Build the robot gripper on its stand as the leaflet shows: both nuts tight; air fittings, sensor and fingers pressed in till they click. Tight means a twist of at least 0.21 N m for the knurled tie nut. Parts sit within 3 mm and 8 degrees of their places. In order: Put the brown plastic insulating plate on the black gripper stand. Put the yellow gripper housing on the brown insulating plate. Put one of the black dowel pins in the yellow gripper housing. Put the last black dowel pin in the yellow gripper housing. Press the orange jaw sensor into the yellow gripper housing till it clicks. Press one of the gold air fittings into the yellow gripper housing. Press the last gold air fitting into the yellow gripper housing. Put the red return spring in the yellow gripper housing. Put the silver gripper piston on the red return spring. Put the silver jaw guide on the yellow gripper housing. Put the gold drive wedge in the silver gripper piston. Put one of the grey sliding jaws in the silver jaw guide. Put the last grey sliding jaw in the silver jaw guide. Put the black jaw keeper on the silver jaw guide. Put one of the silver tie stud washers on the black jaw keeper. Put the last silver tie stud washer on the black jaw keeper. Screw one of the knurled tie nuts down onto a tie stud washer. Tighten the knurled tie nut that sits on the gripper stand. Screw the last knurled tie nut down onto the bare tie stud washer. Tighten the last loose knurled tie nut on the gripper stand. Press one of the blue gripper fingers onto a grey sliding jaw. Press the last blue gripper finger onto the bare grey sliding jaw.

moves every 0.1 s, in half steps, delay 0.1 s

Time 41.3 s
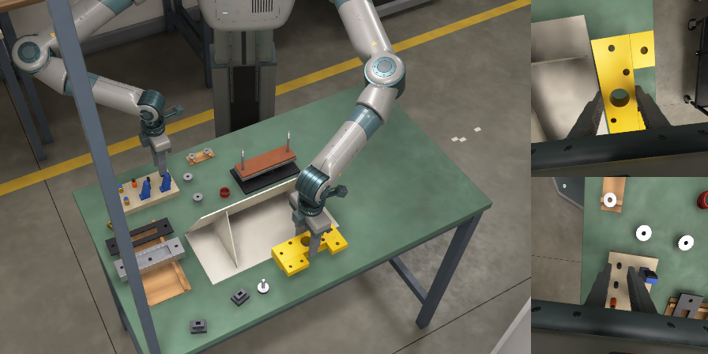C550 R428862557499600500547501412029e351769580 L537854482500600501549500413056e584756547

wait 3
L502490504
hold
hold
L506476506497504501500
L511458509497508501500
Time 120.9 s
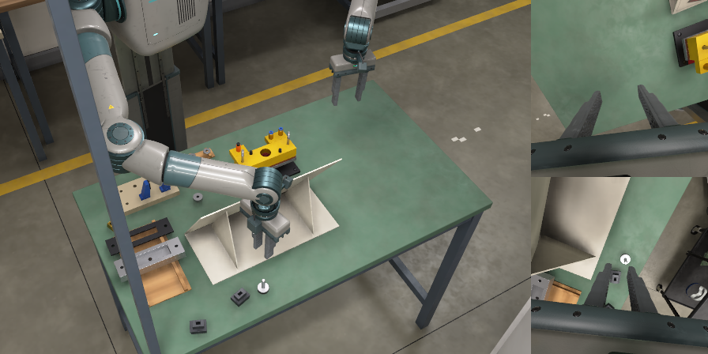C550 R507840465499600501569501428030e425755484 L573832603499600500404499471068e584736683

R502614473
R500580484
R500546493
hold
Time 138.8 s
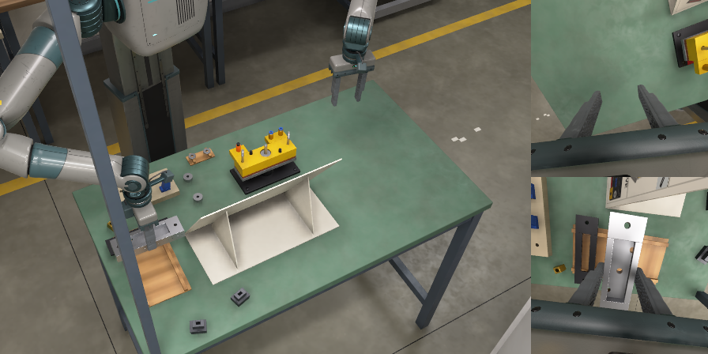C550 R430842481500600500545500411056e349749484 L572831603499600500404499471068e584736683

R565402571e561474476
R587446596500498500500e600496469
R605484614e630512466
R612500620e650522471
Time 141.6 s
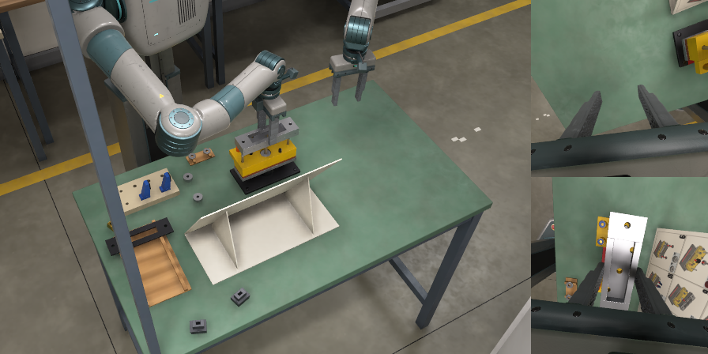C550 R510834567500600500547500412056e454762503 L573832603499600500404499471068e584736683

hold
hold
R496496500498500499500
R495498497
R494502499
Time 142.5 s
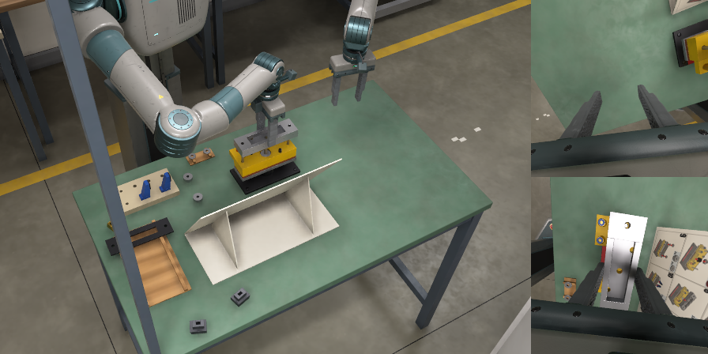C550 R509836566500600500547500412056e454763503 L572832603499600500404499471068e584736683

R496512500498500499500
R496514500
R495512501498500496500
R495512501
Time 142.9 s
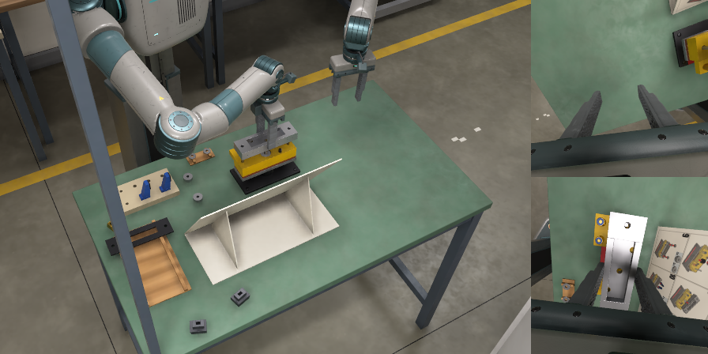C550 R509839566500600499547499412056e453764503 L572832603499600500404499471068e584736683

R495510501500500496500
R496510500
R496510500
R496510500499500502500
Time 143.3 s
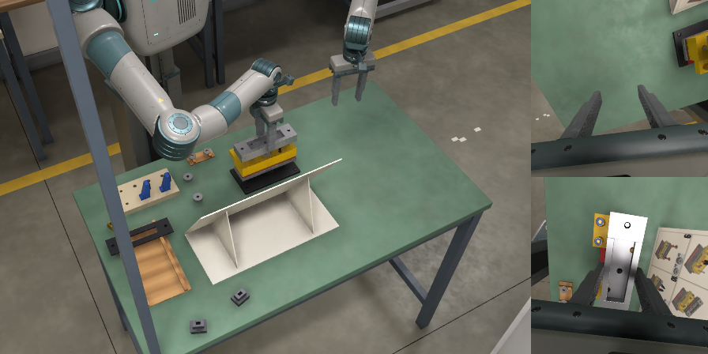C550 R509841566502600499547498412056e452766503 L573832603499600500404499471068e584736683

R496510500
hold
hold
hold
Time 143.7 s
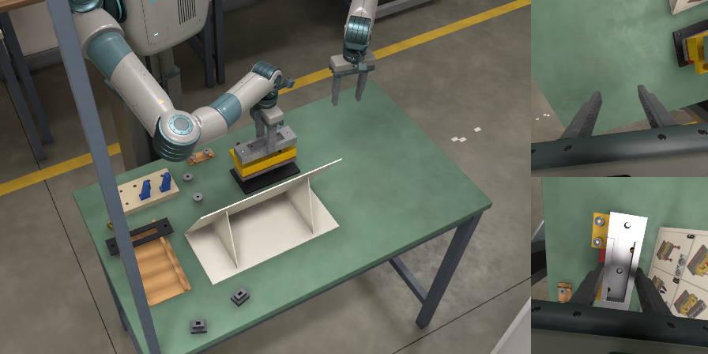C550 R509844566502600499548498412056e452768504 L573832603499600500404499471068e584736683

hold
R498498499501500503500
R498502499
R498506499501500503500
R497506501
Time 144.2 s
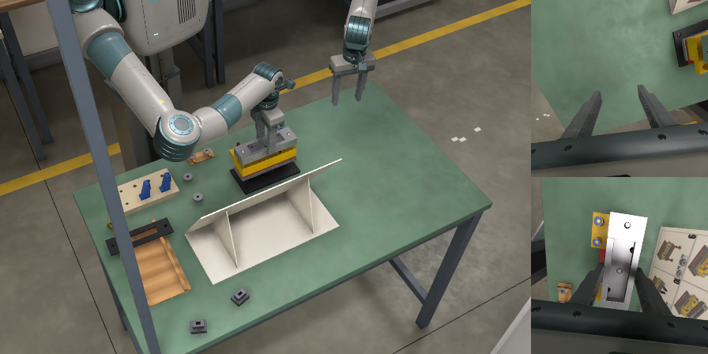C550 R509845566500600499548499412056e453768504 L572832603499600500404499471068e584736683

R497506501
R497506501
R497508501
R497510501
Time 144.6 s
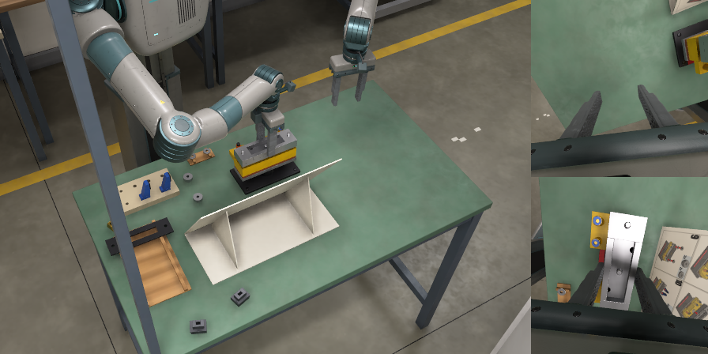C550 R509847566500600499548499412056e453769504 L572832603499600500404499471068e584736683

R497508501
R497504501500500500500
R497500501
hold
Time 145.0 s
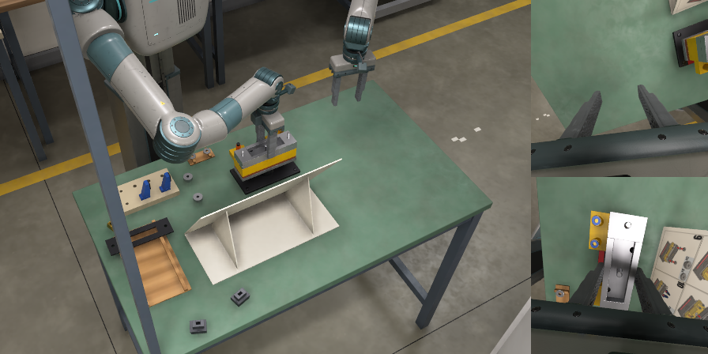C550 R509849566500600499548499412056e452770505 L572832603499600500404499471068e584736683

hold
R496500500500500500514
R496500500500500500512
hold
hold
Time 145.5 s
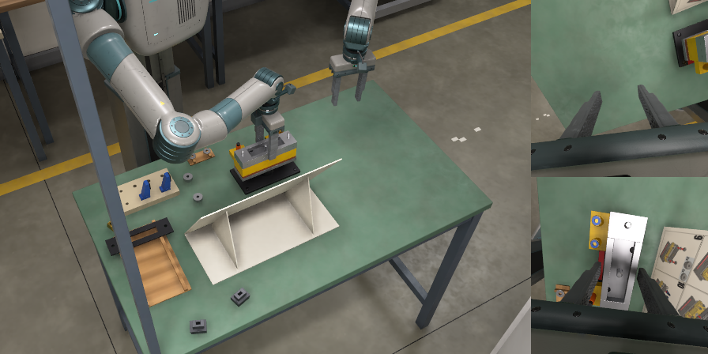C550 R509849566500600499548500412068e452770505 L572832603499600500404499471068e584736683

R496492500
R490478497500502500500
R474456489500506500500
R451434477500514500500
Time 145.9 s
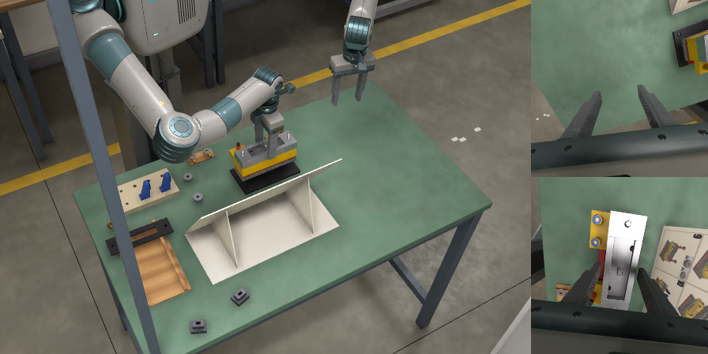C550 R509848566500600499547500412068e452770504 L572832603499600500404499471068e584736683

R420426462500524500500
R391432449500532500500e415464431
R369456438500538500500e390476427
R356486433500542500500
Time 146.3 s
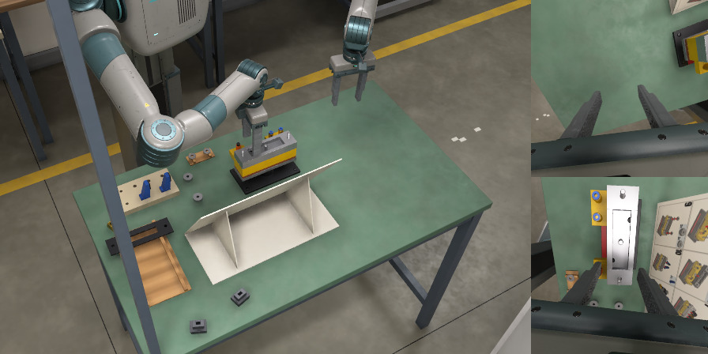C550 R499837561500600499537499407068e444765496 L572832603499600500404499471068e584736683

R351512430500544500472
R351526430501544503500
R350532431501544503500
R351532430499544502500
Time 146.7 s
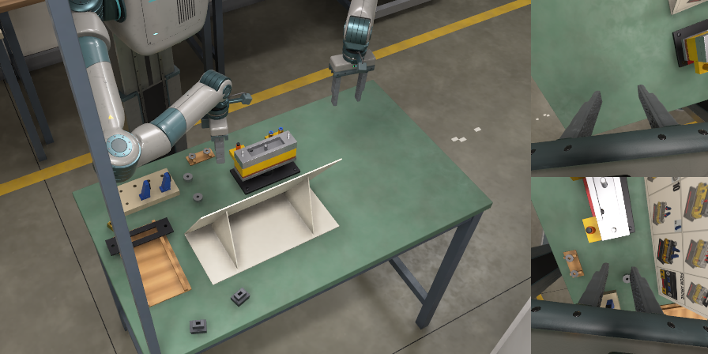C550 R472838548501600500511500401040e420765485 L572832603499600500404499471068e584736683

R350532431499544502500e316504476
R350532431500544500500e306494489
R353532431500544500500e302484500
R353534431500544500500e298476514
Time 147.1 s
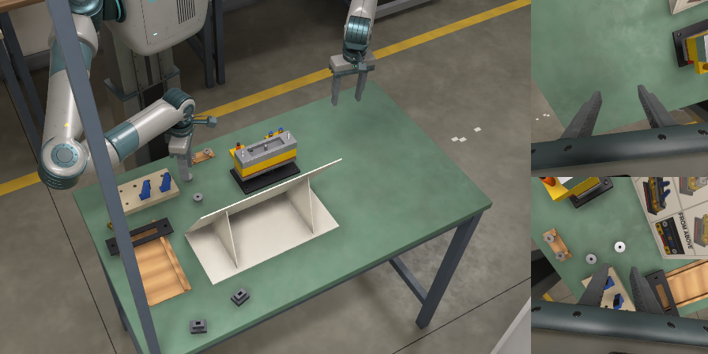C550 R448843536500600500485500401040e389767480 L572832603499600500404499471068e584736683

R353534431500542500500
R353538431499542502500
R356548433499542502500
R362562434499540502500
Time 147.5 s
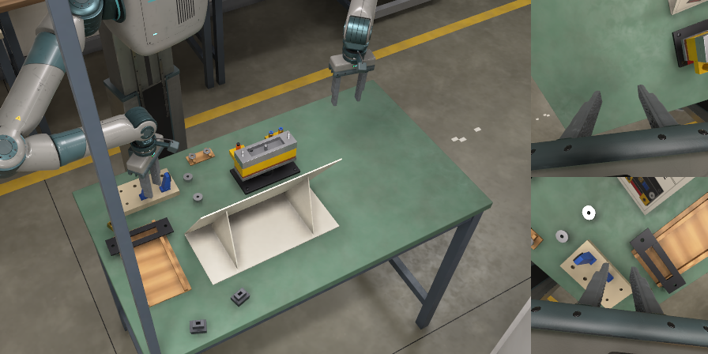C550 R424850524500600500462500408040e356763484 L572831603499600500404499471068e584736683

R371570439500538500500
R381572443498536499500
R399562451498530499500
R424546464498522499500
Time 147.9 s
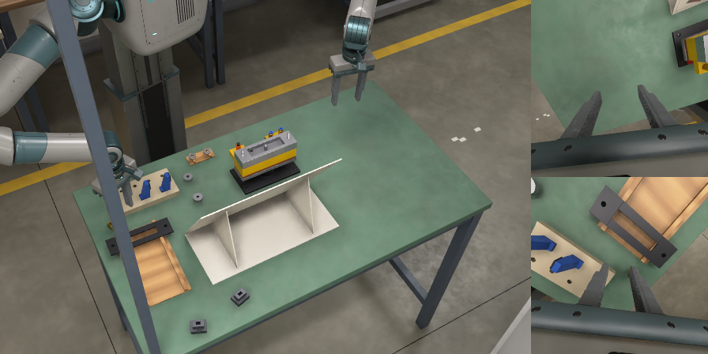C550 R404861514500600500442500418040e332757494 L572831603499600500404499471068e584736683

R452528478
R476512490499506502500
hold
R497500501500502500500
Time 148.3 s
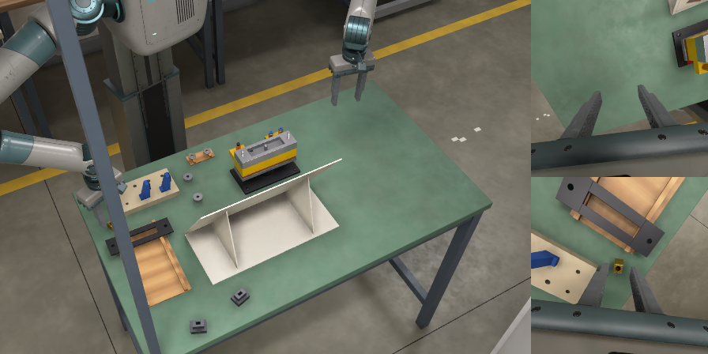C550 R396866510500600500437500423040e324754498 L572831603499600500404499471068e584736683

hold
hold
hold
hold
hold
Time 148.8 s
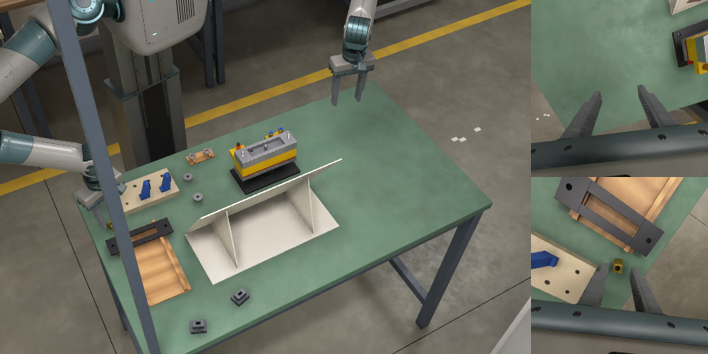C550 R396866510500600500436500423040e324754498 L572831603499600500404499471068e584736683

R501498503
R502498504
hold
hold
R499500502
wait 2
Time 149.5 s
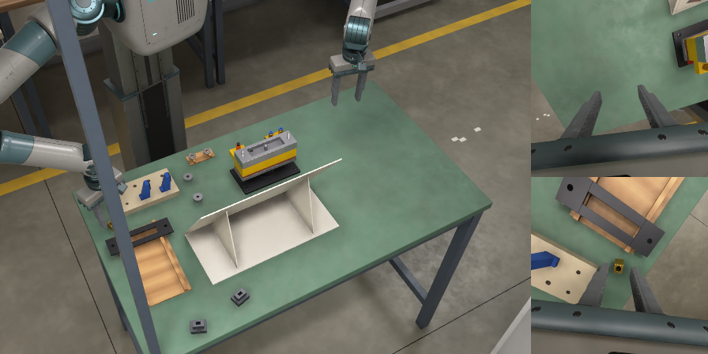C550 R396866510500600500436500423040e325754498 L572831603499600500404499471068e584736683

R498506503
R499514506e514506492
R499522506
R500526504
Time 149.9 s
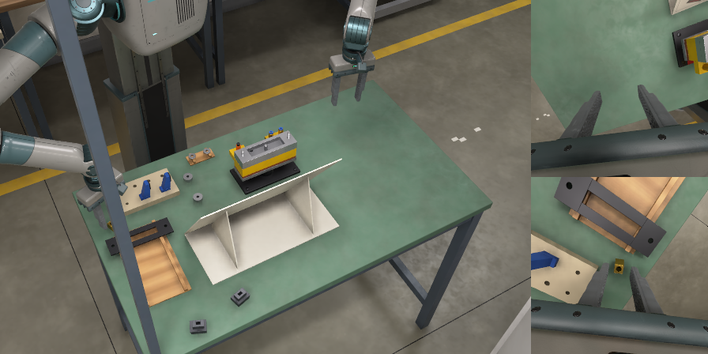C550 R396868511500600500436500423040e325755498 L572831603499600500404499471068e584736683

R499522502
R498516503
hold
hold
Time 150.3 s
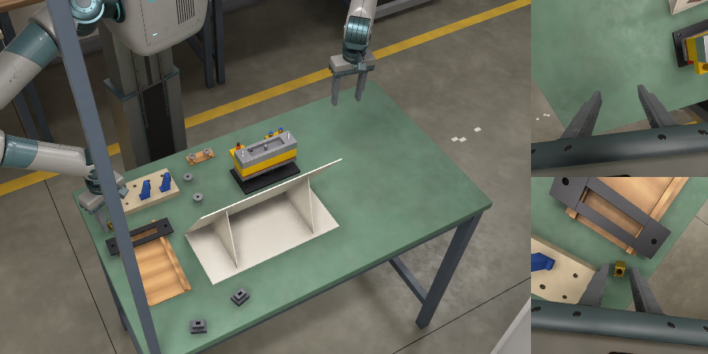C550 R396871511500600500436500423040e327756497 L572831603499600500404499471068e584736683

hold
R500498500500500500460
hold
hold
R499498502
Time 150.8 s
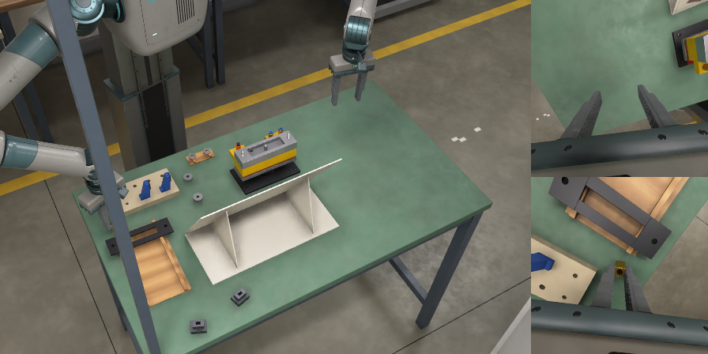C550 R396872511500600500436500423017e327757497 L572831603499600500404499471068e584736683

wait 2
R499484502
R499464502
R499434502
R499410502
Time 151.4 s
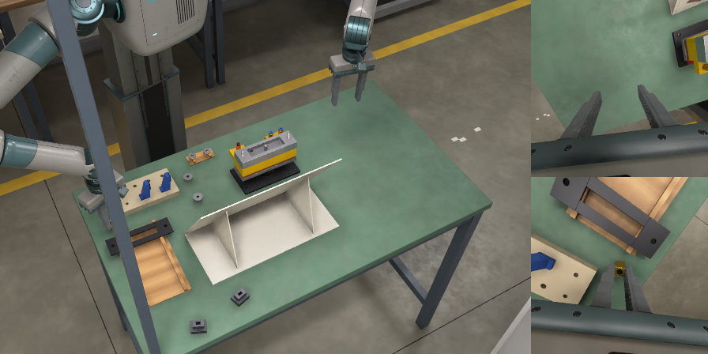C550 R396870511500600500436500423017e326756497 L572831603499600500404499471068e584736683

R499414502
R498430503
R498458503
hold
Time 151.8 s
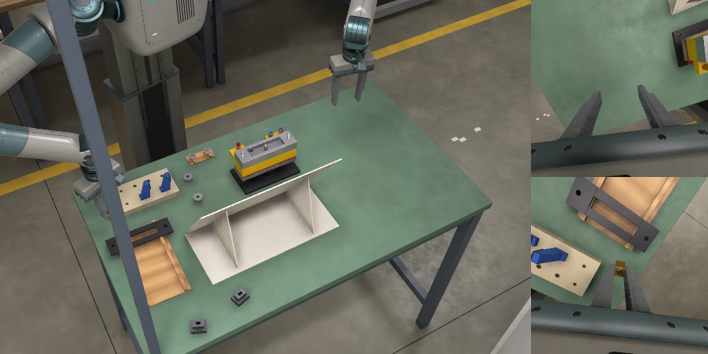C550 R396856511500600500436500423017e321750500 L572831603499600500404499471068e584736683

hold
hold
R499498502
hold
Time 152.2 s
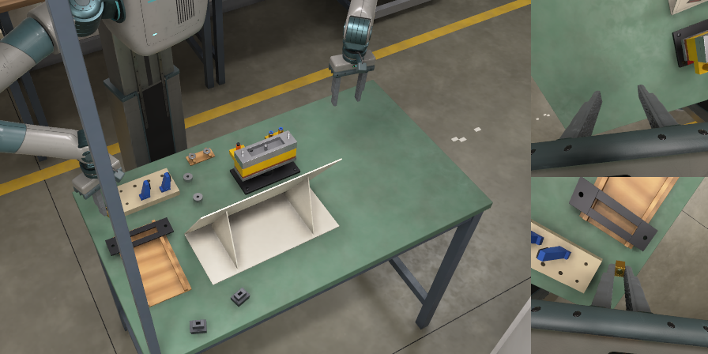C550 R396854511500600500436500423017e321749500 L572831603499600500404499471068e584736683

R506496506500498500500
R519492511500494500500
R547486523500486500500
R581478539500476500500
R610470554499468502500e619552434
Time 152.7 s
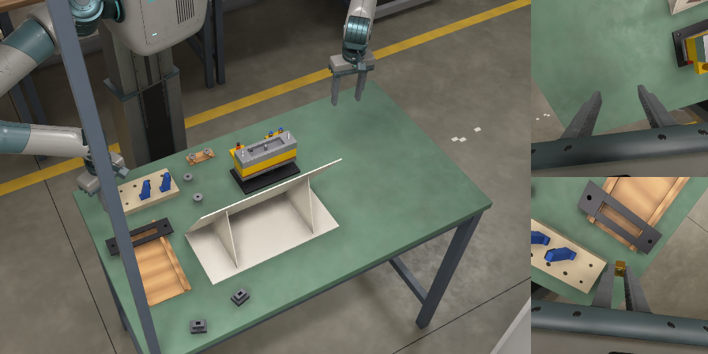C550 R400853513500600500440500420017e323750498 L572831603499600500404499471068e584736683

R632464565499462502500e652558425
R642460571500458500500e676554428
R647460574500456500500e694552436
R649458575500454500500e706544448
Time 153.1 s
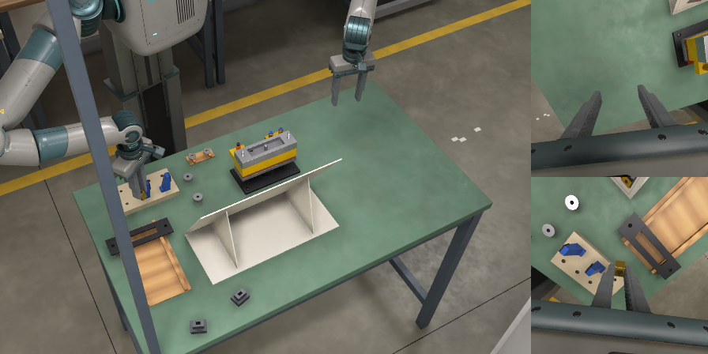C550 R422847523500600500458500409017e345759487 L572832603499600500404499471068e584736683

R649460575500454500500e714532462
R649460575500454500500e714520477
R647462574501456498500e710508495
R646462575501456498500e704500510
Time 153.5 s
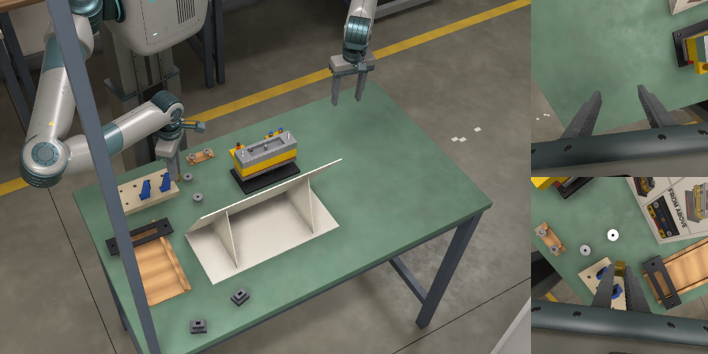C550 R447841535499600500483500401017e379765480 L572832603499600500404499471068e584736683

R646462575501456498500e697492525
R649462575501454498500e688482533
R647460574501454498500
R647466574501454498500
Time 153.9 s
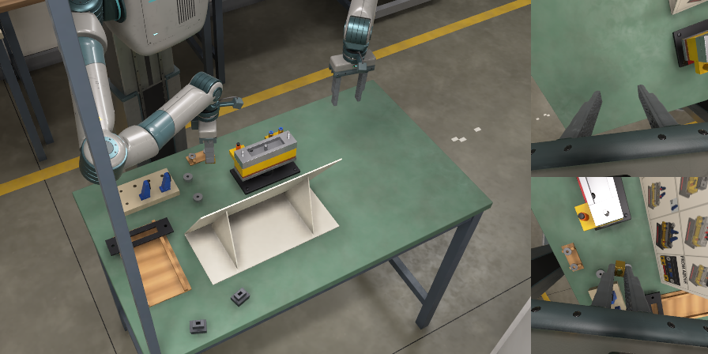C550 R472835547499600500509500400017e413765483 L572832603499600500404499471068e584736683

R647476574501456498500
R641498572501458498500
R632522567499460497500
R609536556499466497500
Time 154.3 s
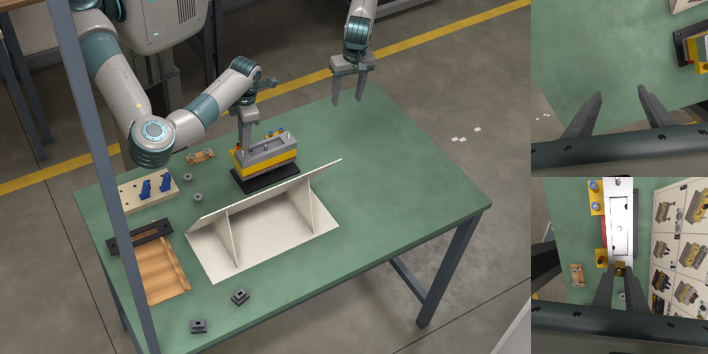C550 R496833559499600500534501406017e440762493 L573832603499600500404499471068e584736683

R579534540499474497500
R548524524500484496500
hold
hold
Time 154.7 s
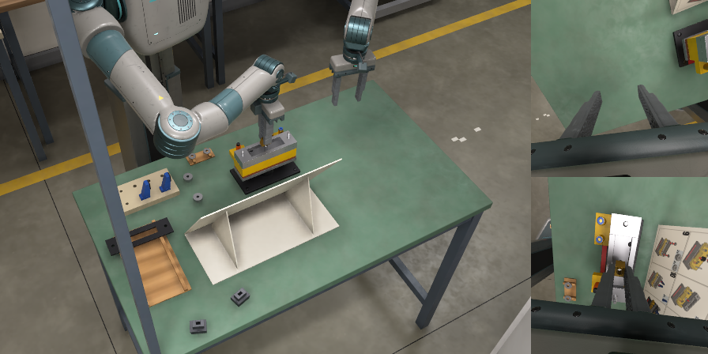C550 R509838566499600500547500412017e453764503 L573832603499600500404499471068e584736683

hold
R497500501500500500500
hold
R497498501
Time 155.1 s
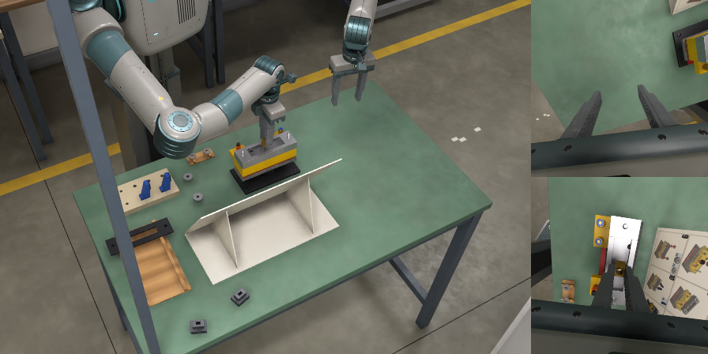C550 R510838566500600500547500412017e453764503 L572831603499600500404499471068e584736683

hold
R494498499
R494500499500498500500
R496504500
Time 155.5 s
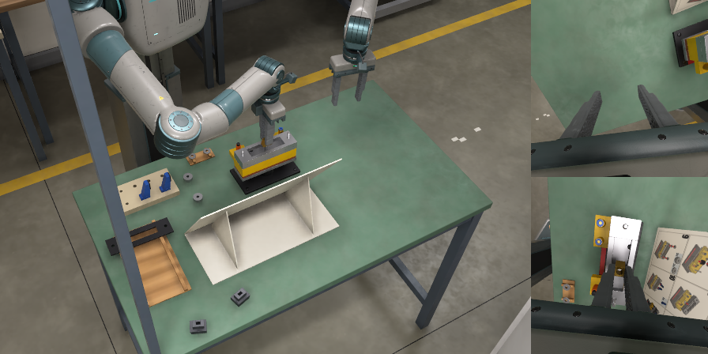C550 R510838566500600500547500412017e453764503 L572832603499600500404499471068e584736683

R497506501
R497508501
R497508501
R496508502
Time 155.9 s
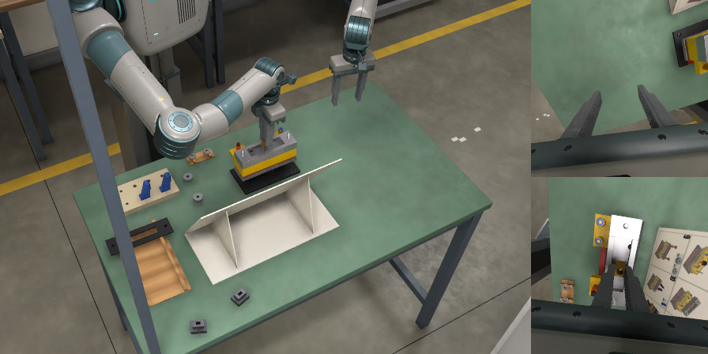C550 R510840566500600500548500412017e453765503 L572832603499600500404499471068e584736683

hold
hold
hold
hold
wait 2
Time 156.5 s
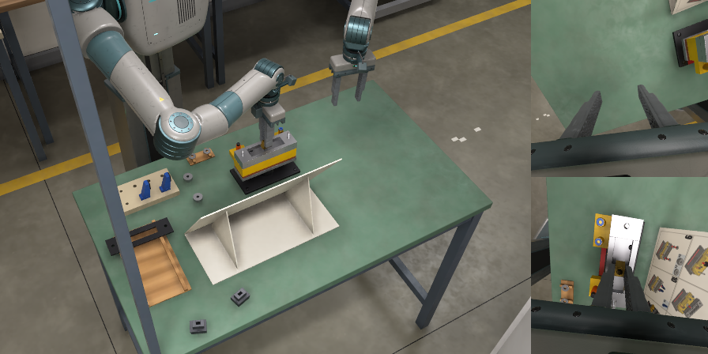C550 R510841566500600500548500412017e453766503 L572832603499600500404499471068e584736683

R495498497
hold
hold
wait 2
R497504501
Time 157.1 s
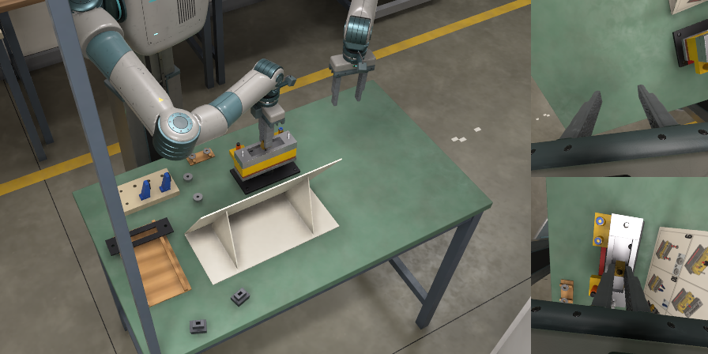C550 R509841566500600500548500412017e453766503 L572832603499600500404499471068e584736683

R497512501
R497518501
R497518501
R497514501
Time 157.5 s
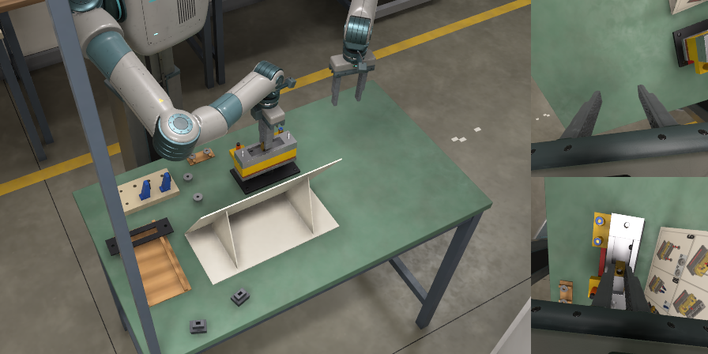C550 R509843566500600500548500412017e453767503 L572832603499600500404499471068e584736683

R496508500
R496504500
hold
hold
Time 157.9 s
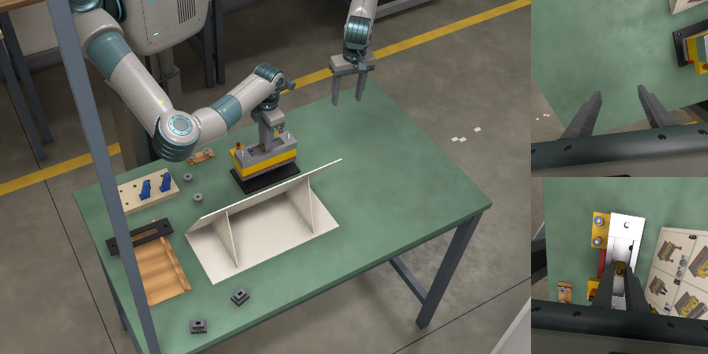C550 R509845566500600500548500412017e452768504 L572832603499600500404499471068e584736683

R497500501499500502515
R497500501499500502510
R497500501
hold
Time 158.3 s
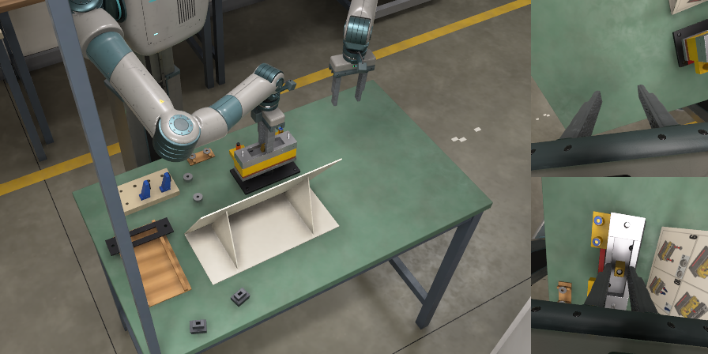C550 R509845566500600500548500412029e453768504 L572832603499600500404499471068e584736683

R495492497
R494478490
R492458467500498500500
R489438433500496500500
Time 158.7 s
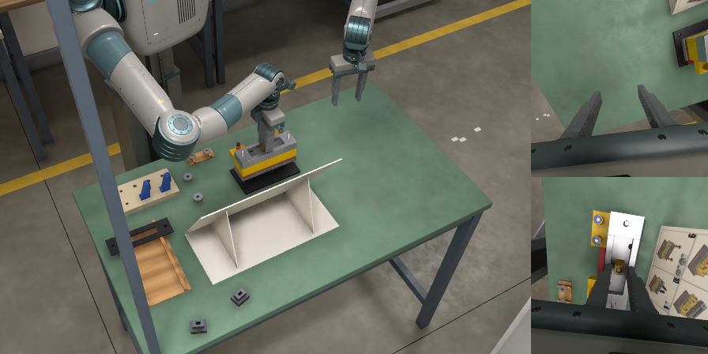C550 R509843565499600500548500412027e452767504 L572832603499600500404499471068e584736683

R483424399500494500500
R477416375503492499500
R474412364502490501500
R474410356500490500500
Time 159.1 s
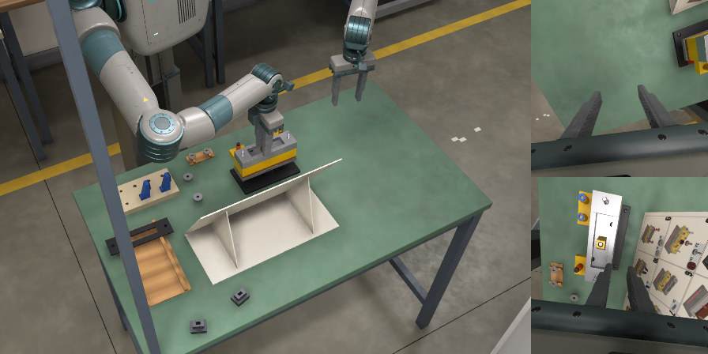C550 R507831549500600500551500414027e445759495 L572832603499600500404499471068e584736683

R474410356500490500514
R474410356500490500500
R474412356500490500500
R475412355500490500500
